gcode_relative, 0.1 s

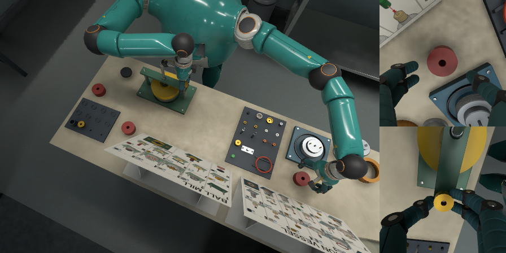R 336 68 144, -1 -1 -100, -98 -21 1, 20, tips 0 -19 146, 12 18 147, -12 18 147. L 480 660 66, 0 0 -100, -59 -81 0, 73, tips 0 45 145, 12 -45 146, -12 -45 146. Base. Camera 756 271 917, -31 -13 -94, -39 92 0

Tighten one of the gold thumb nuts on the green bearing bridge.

T1 G91 G1 X0.0 Y0.0 Z0.0 A0.0 B0.0 C-8.6 S5.6
T2 G91 G1 X0.0 Y0.0 Z0.0 A0.0 B0.0 C0.0 S73.6
